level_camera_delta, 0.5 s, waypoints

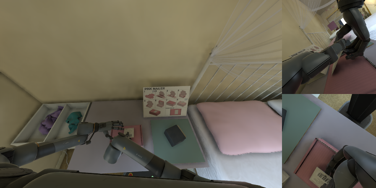R -86 713 219, 10 44 89, 17 88 -45, 14, tips 15 14 124, 23 44 115, 6 44 113, -14 62 121. L -193 730 274, 46 88 8, -85 47 -26, 22, tips 101 -69 63, 29 -107 123, 6 -107 124, -18 -107 121. Base. Head 3 48. Camera 1596, 0 74 67, 100 0 0

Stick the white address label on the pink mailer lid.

R500505496487500499498t500500500i500496500r500501500 L500500500500500500501t500500500i500500500m500500500r500500500 E501500
